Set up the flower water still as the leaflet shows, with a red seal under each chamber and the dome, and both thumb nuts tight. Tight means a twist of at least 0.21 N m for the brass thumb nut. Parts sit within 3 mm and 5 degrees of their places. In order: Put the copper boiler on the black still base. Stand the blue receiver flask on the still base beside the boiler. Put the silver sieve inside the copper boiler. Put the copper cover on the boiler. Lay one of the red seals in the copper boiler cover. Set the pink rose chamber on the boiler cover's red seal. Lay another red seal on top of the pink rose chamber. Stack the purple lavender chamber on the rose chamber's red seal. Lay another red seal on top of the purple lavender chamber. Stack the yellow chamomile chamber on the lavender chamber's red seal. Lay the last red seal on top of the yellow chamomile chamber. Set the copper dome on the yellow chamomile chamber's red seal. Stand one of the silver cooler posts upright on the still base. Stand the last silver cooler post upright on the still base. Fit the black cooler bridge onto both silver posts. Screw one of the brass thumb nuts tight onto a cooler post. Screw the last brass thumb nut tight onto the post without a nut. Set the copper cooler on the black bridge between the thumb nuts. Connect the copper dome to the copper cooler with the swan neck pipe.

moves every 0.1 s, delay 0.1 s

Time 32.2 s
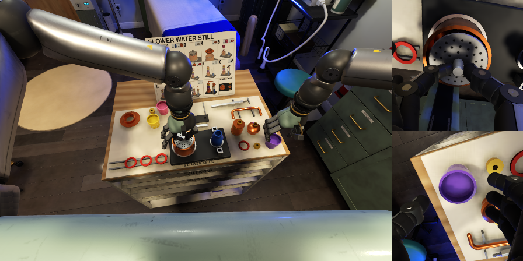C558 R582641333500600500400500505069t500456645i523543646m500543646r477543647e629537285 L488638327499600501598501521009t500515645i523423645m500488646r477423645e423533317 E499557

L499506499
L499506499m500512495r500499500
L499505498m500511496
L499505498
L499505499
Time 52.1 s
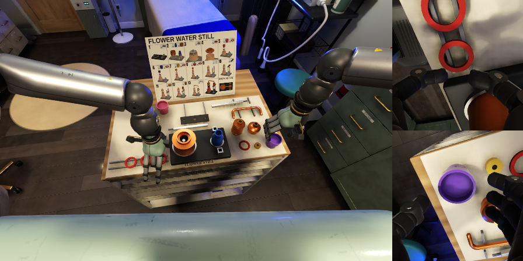C558 R582640333500600500400500505069t500456645i523543646m500543646r477543647e629537285 L465652315500600500519500598020t500520629i523398630m500482631r477398630e400547310 E499557

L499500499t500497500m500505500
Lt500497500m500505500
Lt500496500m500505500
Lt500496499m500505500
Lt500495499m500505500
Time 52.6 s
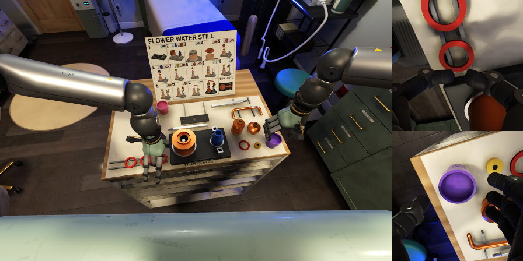C558 R582640333500600500400500505069t500456645i523543646m500543646r477543647e629537285 L465652314500600500519500598009t500516630i523398629m500490631r477398630e400547310 E499557

Lm500505500
Lt500496500m500504500
L499499499500499500500t500501500m500495500
L498496498500495500500t500505500m500490500
L497493497500492500500t500509500m500487500
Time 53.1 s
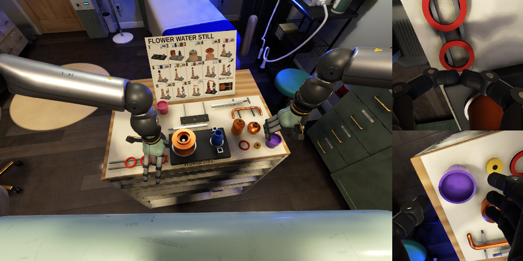C558 R582640333500600500400500505069t500456645i523543646m500543646r477543647e629537285 L465652314500600500516500599005t500513629i523398629m500490631r477398630e399547309 E499557

L496492497500491500500t500512501m500487500
L497493497500492501500t500512501m500487500
L498496498t500513501m500487500
L499498499500499500500t500513502m500488502
Lt500511503m500490504
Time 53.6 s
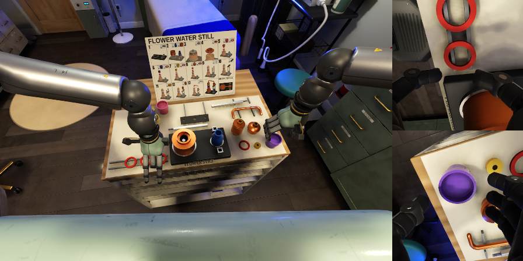C558 R582640333500600500400500505069t500456645i523543646m500543646r477543647e629537285 L464649314499600500505500600036t500527630i523398629m500473631r477398630e398546309 E499557

hold
L500500498
L500502498
L499508499
L499514500
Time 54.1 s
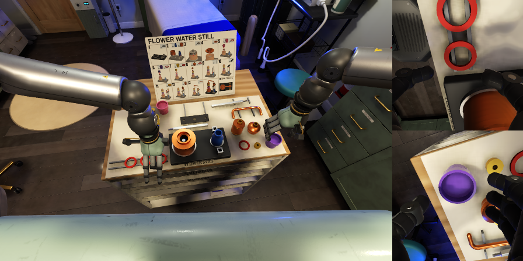C558 R582640333500600500400500505069t500456645i523543646m500543646r477543647e629537285 L464651313500600500505500600053t500536633i523398629m500466635r477398630e398547309 E499557

L499518500
L499519499
L499515499
L500510499t500498497m500502497
L500505499t500494496m500504496
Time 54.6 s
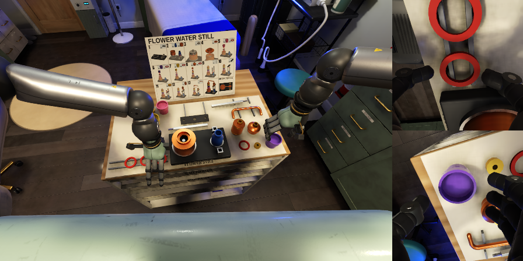C558 R582640333500600500400500505069t500456645i523543646m500543646r477543647e629537285 L464659314500600500505500600053t500536633i523398629m500466635r477398629e399552310 E499557

L500503498m500504496
Lm500504498
L499500499m500504499
Lm500505500
Lt500498500m500505500
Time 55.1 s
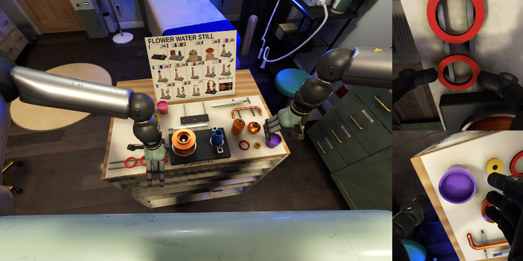C558 R582640333500600500400500505069t500456645i523543646m500543646r477543647e629537285 L464660314500600500505500600042t500531628i523398629m500472631r477398629e400554310 E499557

Lt500497500m500501500
Lt500495499i500502502m500503498r500501501
Lt500494499i500506505m500504498r500505504
Lm500505498r500506505
Li500506505r500506505
L499498499t500496499i500506505r500506505
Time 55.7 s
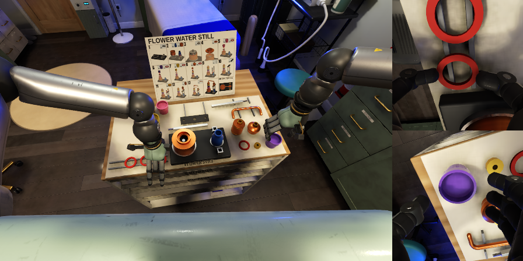C558 R582640333500600500400500505069t500456645i523543646m500543646r477543647e629537285 L464660314500600500505500600040t500529629i523402633m500472630r477401633e399554310 E499557

L499493499i500507505r500506505
L500486499i500504503m500506498r500504503
Re499501502 L504476498e502483501
L509466498501501500500t500495498i500504502r500502501e506476503
L514456500500502500500r500503502e508468503
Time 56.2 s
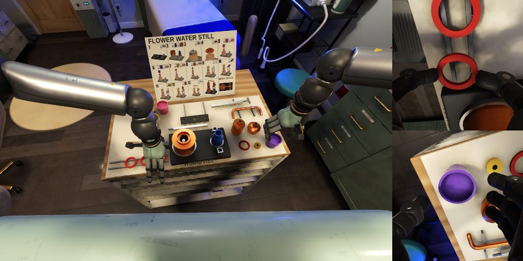C558 R582640333500600500400500505069t500456645i523543646m500543646r477543647e629537285 L464654313500600500505500600039t500529629i523409638m500472630r477408638e399550310 E499557

L517453505500502500500i500505503r500504503e515458503
L520460513500503500500i500506503r500505503e521464504
L523472521500505500500i500506503m500507498r500503502e523477506
L528485523499506500500r500501500e528490509
L531492523499505500500i500505502r500501500
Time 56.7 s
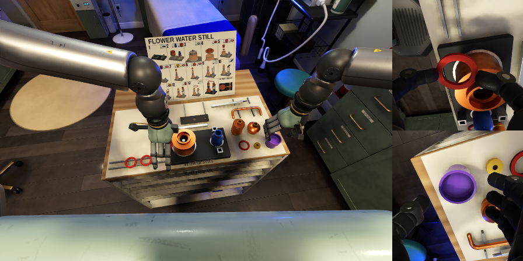C558 R582640333500600500400500505069t500456645i523543646m500543646r477543647e629537285 L474634319500600501511499599039t500529629i523417643m500472630r477414642e408533312 E499557

L528499515500504500500
L520503507501503500500i500503502r500504502
L510509501i500502501r500505503
L502511499
L498508499500500499500
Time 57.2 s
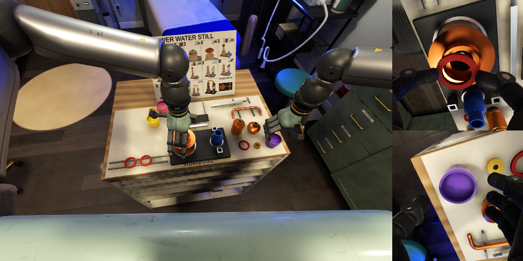C558 R582640333500600500400500505069t500456645i523543646m500543646r477543647e629537285 L487634326499600500518500598039t500529629i523421645m500472631r477417643e420533316 E499557

hold
hold
L500499499
hold
L500499501499500500500
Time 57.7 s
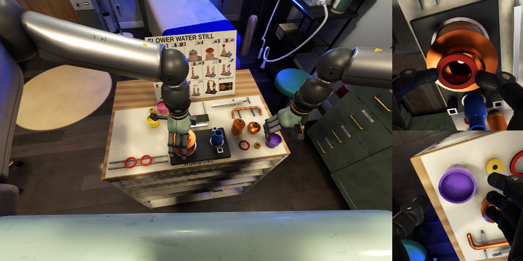C558 R582640333500600500400500505069t500456645i523543646m500543646r477543647e629537285 L487636326500600500518500598039t500529629i523423645m500472631r477419645e421534316 E499557

L500500503498500501500
L500502503
L500503501
L500503500
L500502500
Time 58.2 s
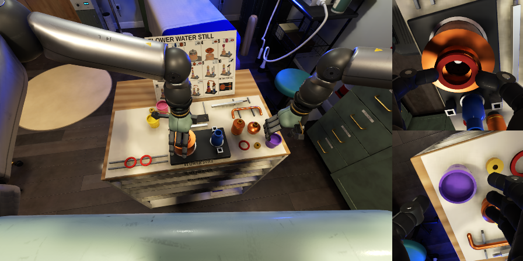C558 R582640333500600500400500505069t500456645i523543646m500543646r477543647e629537285 L487637328499600498518502598039t500529629i523423645m500472631r477419645e422535317 E499557

L499501499
L499500499
hold
hold
Lt500497499m500505499
Lt500499500m500501500
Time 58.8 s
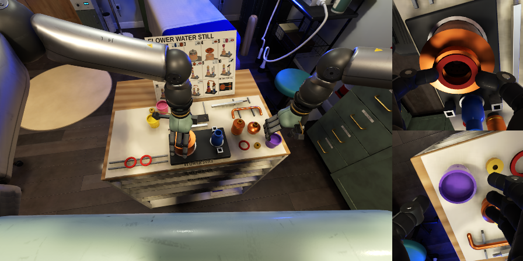C558 R582640333500600500400500505069t500456645i523543646m500543646r477543647e629537285 L488638328499600498518502598039t500529629i523423645m500472631r477419645e423535317 E499557

Lt500501500m500499500
hold
Lt500502500m500498500
Lt500502500
Lt500504500i500493497m500497500r500494496
Li500486492m500498500r500488493
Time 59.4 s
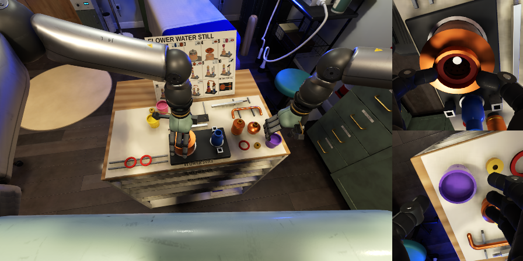C558 R582640333500600500400500505069t500456645i523543646m500543646r477543647e629537285 L488638328499600498518502598042t500530629i523422645m500470631r477419644e423535317 E499557

Li500486492r500484489
Li500487491r500487491
Li500490493r500491493
L499499499i500492495
L499496499
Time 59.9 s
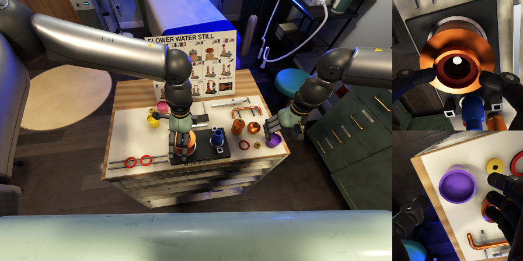C558 R582640333500600500400500505069t500456645i523543646m500543646r477543647e629537285 L488638328499600498518502598047t500533629i523406635m500469631r477403634e423535317 E499557

L498489500i500497498r500498498
L496482503500498500500i500498498r500498498e498486497
L489478514500492500500i500498498r500497498e497477494
L480480527500487500500t500501500i500498498m500499500e490478492
L472488540501482500500t500504505i500498498m500496505
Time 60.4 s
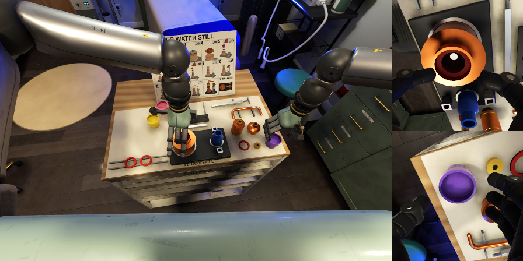C558 R582640333500600500400500505069t500456645i523543646m500543646r477543647e629537285 L485630333499600498510502599047t500533629i523399631m500469631r477398630e420527314 E499557

L466497548501478500500t500508510m500492510
L464507550501476500500t500511514m500490513
L465514550501475500500m500493510
L469518548501476500500
L473519548502478500500t500503503
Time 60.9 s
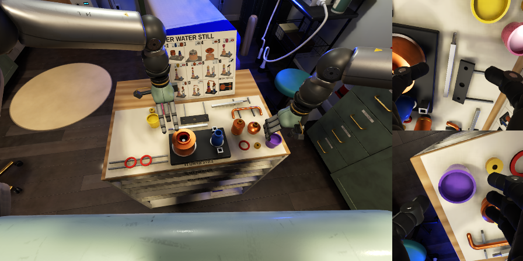C558 R582640333500600500400500505069t500456645i523543646m500543646r477543647e629537284 L469631356500600499472501596068t500543641i523398629m500458643r477398629e416531314 E499557

L480517542502482500500t500500501
L487515535501487500500
L493511523501492500500
L496507513502495500500
L498503505t500499499
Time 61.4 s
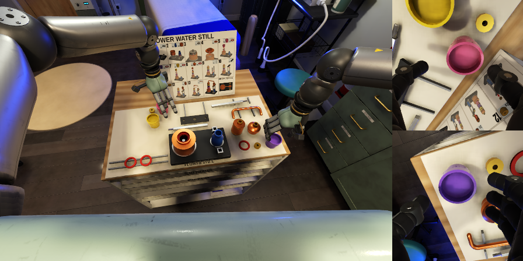C558 R582640332500600500400500505069t500456645i523543646m500543646r477543647e629537284 L459640377500600499445501583071t500546645i523398629m500457645r477398630e423541318 E499557

hold
hold
hold
L501508500500500500500
L501516500t500498498m500502498
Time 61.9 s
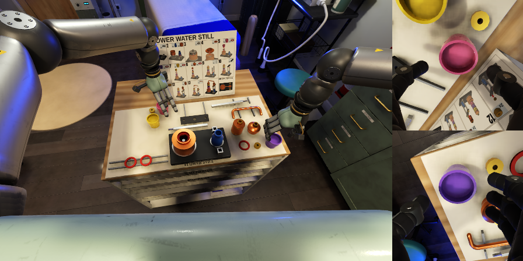C558 R582640333500600500400500505069t500456645i523543646m500543646r477543647e629537284 L459641379500600501443500582070t500545644i523398629m500457645r477398630e425543318 E499557

L500521499t500495493m500505493
L499521499
L498517499500500500500t500495493m500504493
L498511499t500497495m500504493
L499506498t500498496m500504493
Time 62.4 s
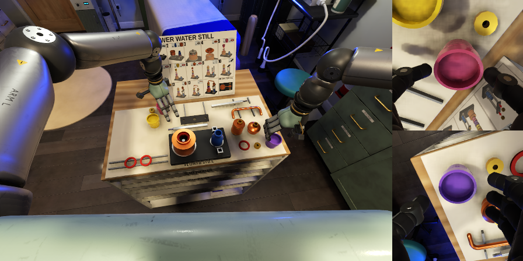C558 R582640332500600500400500505069t500456645i523543646m500543646r477543647e629537284 L459651380500600500443500582059t500539637i523398629m500463638r477398630e427548319 E499557

Lt500499497m500503496
Lt500499502m500503501
Lt500496504i500504504m500510500r500502502
Lt500491503i500506505m500516497r500506505
Lt500488501i500506505m500517495
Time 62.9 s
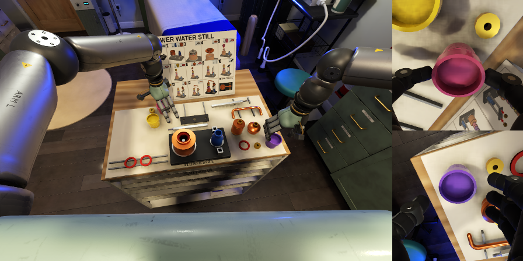C558 R582640332500600500400500505069t500456645i523543646m500543646r477543647e629537284 L459653380500600500443500582053t500537635i523398629m500467634r477398630e427550319 E499557

Lt500487497i500506505m500516492r500507505
Lt500486494i500506505r500506505
Li500507505r500507505
L499498498m500515494r500507504e505497501
L499492498r500505503
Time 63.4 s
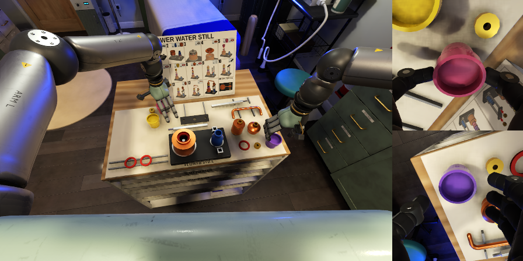C558 R582640332500600500400500505069t500456645i523543646m500543646r477543647e629537284 L459653380500600500443500582050t500536636i523409638m500468632r477408638e427549319 E499557

L501485497500501500500t500488496i500505503
L504479488500504500500i500506503
L509473477500508500500
L516470465500513500500i500505502
L521468456500517500500i500505502
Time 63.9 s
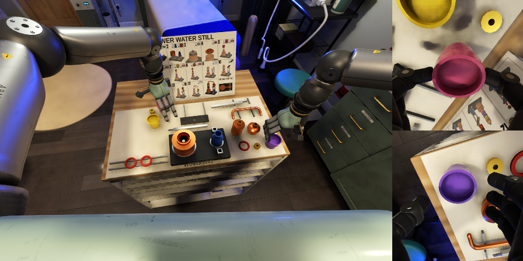C558 R582641332500600500400500505069t500456645i523543646m500543646r477543647e629537284 L462646375500600500449500586050t500536635i523416642m500468632r477416643e423543318 E499557

L523468452500519500500t500488496i500505502m500515495
L523469450499520500500
L524473450499522500500e498477493
L524476450499523500500e503478494
L524481451499522500500
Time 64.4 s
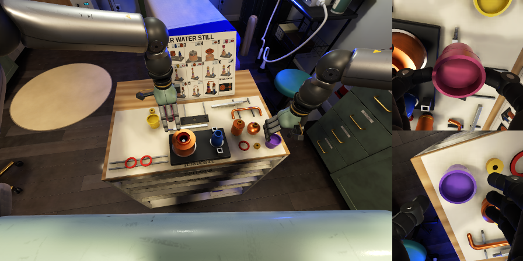C558 R582640333500600500400500505069t500456645i523543646m500543646r477543647e629537285 L475629350500600501482499598050t500536635i523421644m500468632r477416643e416529314 E499557

L524486455499520500500
L521495462499516500500
L517503471499512500500
L509509484499507500500
L503512493
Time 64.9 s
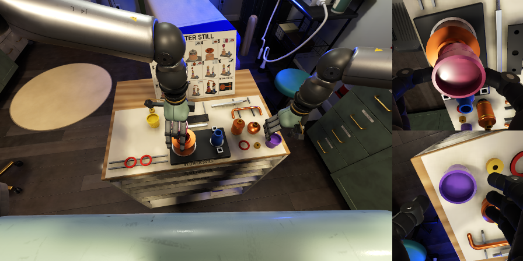C558 R582640333500600500400500505069t500456645i523543646m500543646r477543647e629537285 L487624328499600500517500598050t500536635i523422644m500468632r477416643e421524314 E499557

L499508498
L498502499500500499500
hold
hold
Lt500488496m500515496
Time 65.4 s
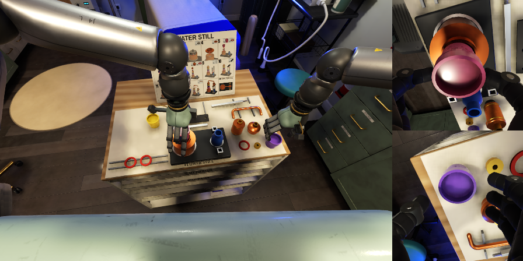C558 R582640333500600500400500505069t500456645i523543646m500543646r477543647e629537285 L487627327500600500518500598050t500536635i523422644m500468632r477416643e421525314 E499557

L500501500
L499502500
L499503500
L498503499
L499503499
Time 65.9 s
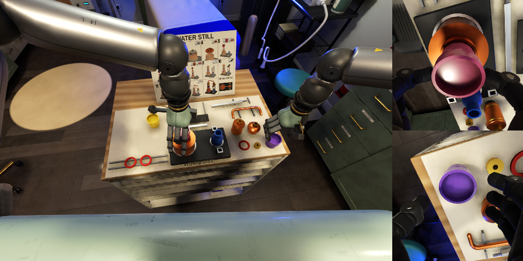C558 R582640333500600500400500505069t500456645i523543646m500543646r477543647e629537285 L487628327500600500518500598050t500536635i523422644m500468633r477416643e421526314 E499557

L499503499
L499504499
L498504498
hold
L499500499
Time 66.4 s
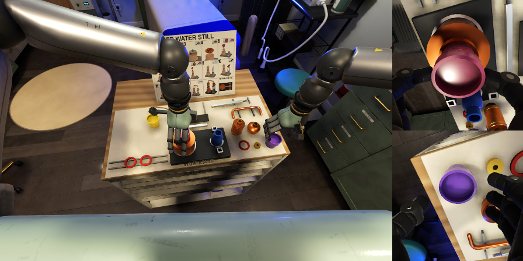C558 R582640333500600500400500505069t500456645i523543646m500543646r477543647e629537285 L487631327500600500518500598050t500535635i523422644m500468633r477416643e421528315 E499557

hold
hold
Lt500491498m500512498r500496498
Lt500497499m500504499r500499499
Lt500500501m500500501r500501500
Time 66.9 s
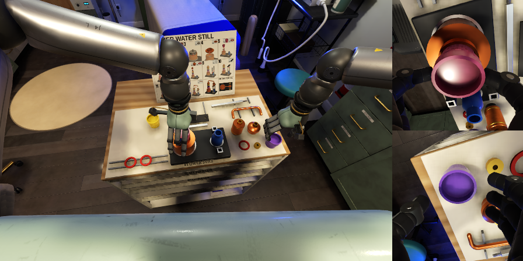C558 R582640333500600500400500505069t500456645i523543646m500543646r477543647e629537285 L487631327500600500518500598051t500535635i523422644m500467633r477415643e421528315 E499557

Lt500501501m500500501r500501501
Lt500501502m500500502r500503502
Lt500501502m500500502
Lt500504505i500496498m500497506r500497499
Lt500507507i500489495m500493511r500490494
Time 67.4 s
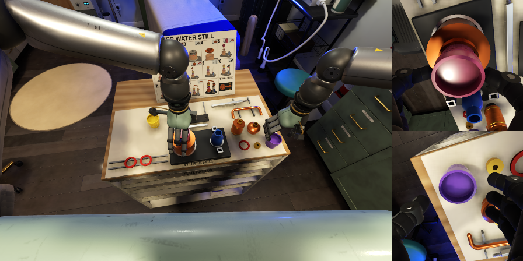C558 R582640333500600500400500505069t500456645i523543646m500543646r477543647e629537285 L487631327500600500518500598056t500539638i523421644m500465636r477417644e421528315 E499557

Li500483491m500492510r500486490
Lt500503503i500484490m500496505r500490493
Li500489492r500487490
Li500495496
Lr500493494
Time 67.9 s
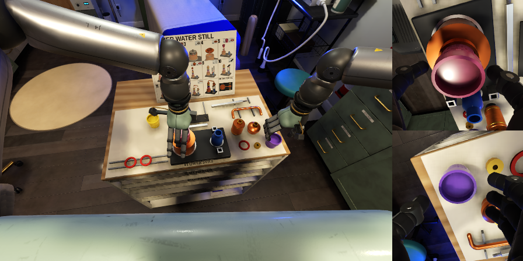C558 R582640333500600500400500505069t500456645i523543646m500543646r477543647e629537285 L487631327500600500518500598070t500545644i523404635m500458645r477404635e421528315 E499557

Li500496497r500496496
Li500496496
Li500496496
hold
Li500498498
L499498499
L500492498
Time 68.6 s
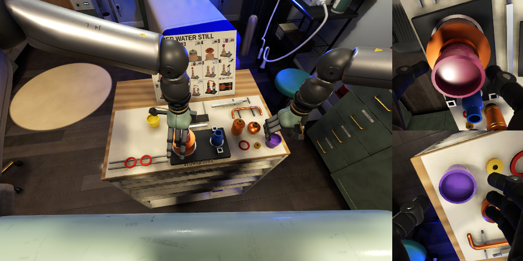C558 R582640333500600500400500505069t500456645i523543646m500543646r477543647e629537285 L487631327500600500518500598068t500544643i523401633m500458645r477398629e421528315 E499557

L499485498
L496483499500499500500i500495495e498488496
L491486500500498500500t500499498m500501498
L480492502500495500500t500496493m500504493
L469499502500491500500m500504493
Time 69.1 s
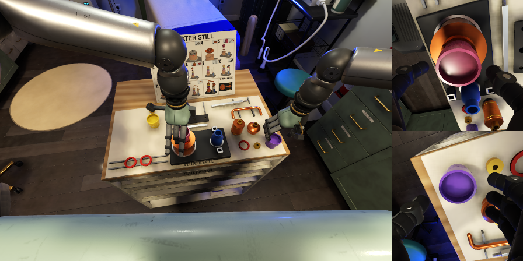C558 R582640333500600500400500505069t500456645i523543646m500543646r477543647e629537285 L486625328500600500517500599068t500544643i523402634m500458645r477398629e419524313 E499557

L465512498500488500500t500496493m500504493
L465525490500486500500t500497495m500503495
L468533482500486500500
L469536476500487500500t500498501m500502500e474522493
L466532473500489500500t500497503i500497497m500508498r500503502e472519489
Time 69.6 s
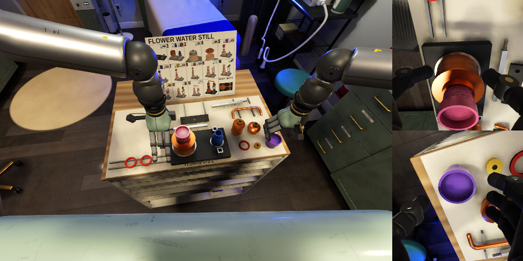C558 R582640333500600500400500505069t500456645i523543646m500543646r477543647e629537285 L468636323500600500492500600054t500537634i523402633m500465635r477398629e402532309 E499557

L462525474500491500500t500501500i500495496m500500499r500499500
L465519480500494500500t500499500i500496496m500504498r500500501
L470516485500497500500t500501498i500495495m500496500r500498499
L481510491500498500500
L489506495i500498498
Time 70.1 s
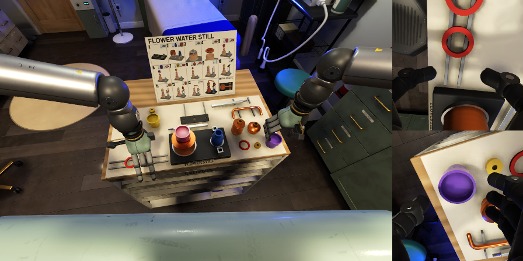C558 R583640333500600500400500505069t500456645i523543646m500543646r477543647e629537285 L450647313500600500480500598050t500536634i523401633m500468634r477398629e387539301 E499557

L495502497
hold
L500499499i500495496
hold
hold
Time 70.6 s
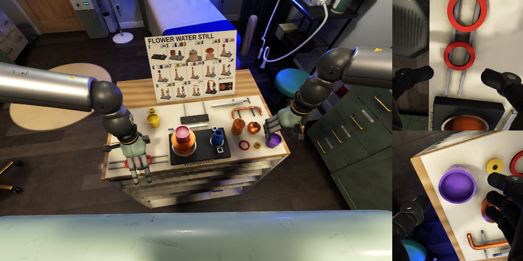C558 R582640333500600500400500505069t500456645i523543646m500543646r477543647e629537285 L448648312500600500479500598053t500536633i523402633m500466634r477398629e386540300 E499557

hold
L500507500i500498498
L501515501
L500519500
L499519500i500498498
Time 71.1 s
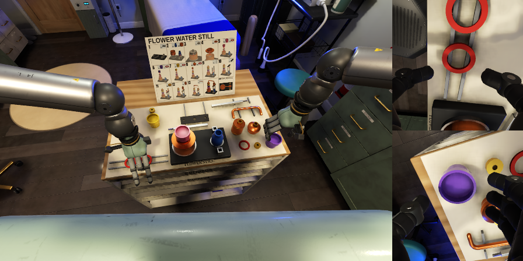C558 R582640333500600500400500505069t500456645i523543646m500543646r477543647e629537285 L449653313500600500479500598053t500536633i523399631m500465634r477398629e387543301 E499557

L500516499e506509505
L500512499t500498497i500498498m500501498e505506504
L499507499t500495495m500505496e503505502
L499503499e501503501
Lt500497498m500504498
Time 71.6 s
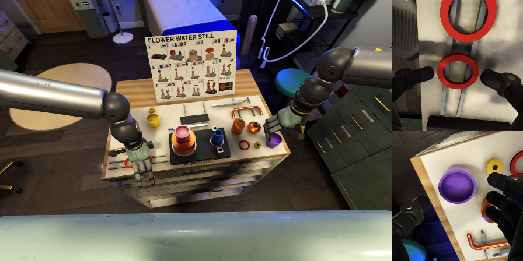C558 R582639333500600500400500505069t500456645i523543646m500543646r477543647e629537285 L449659313500600500480500598050t500534631i523400631m500467633r477398629e388546302 E499557

L500500499m500504499
Lt500499500m500505500
Lt500499500m500505500
Lt500496500m500502500
Lm500502499
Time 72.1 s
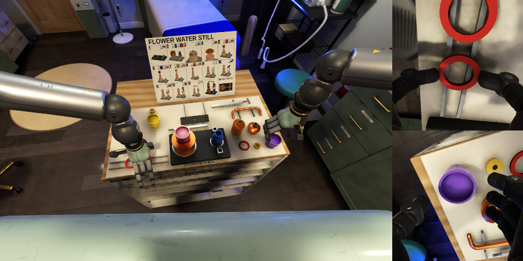C558 R582641333500600500400500505069t500456645i523543646m500543646r477543647e629537285 L449661313500600500479500598041t500532629i523400632m500473631r477398629e388548302 E499557

Lt500494499i500501500m500505498r500503502
Li500503502r500506505
Li500504503r500506505
L499499499i500502502r500506505
L500494499r500506505
L501487499i500499499r500506504
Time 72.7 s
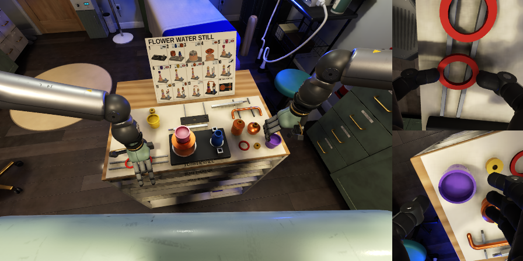C558 R582641333500600500400500505069t500456645i523543646m500543646r477543647e629537285 L449661313500600500479500598039t500530629i523408638m500473631r477404634e388548302 E499557

L504477501
L509468502501502500500i500501501m500506498r500501501
L520461503500504500500i500503502r500503502
L530457504500506500500e523471511
L535455505500508501500e530468513
